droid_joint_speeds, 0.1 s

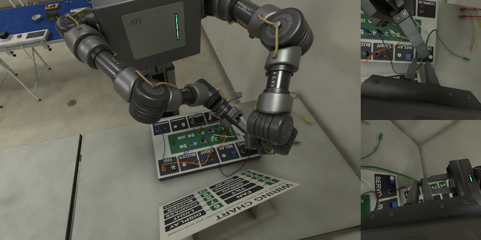R joints 82 -19 -120 91 -31 -74 -109, 509 216 187, 82 45 -36, 43 -6 90, 11. L joints 100 4 -136 64 -75 45 123, 544 209 180, -40 13 -91, 31 95 -1, 22. Torso joints 793. Base. Camera 774 -129 831, -55 15 -82, 36 93 -6

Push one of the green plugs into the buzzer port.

[0.00, 0.00, 0.00, 0.00, 0.00, 0.00, 0.00, 1.00, 0.16, -0.04, -0.09, -0.02, -0.10, 0.15, -0.21, 0.80, 0.001, 0.000, 0.000, 0.00]
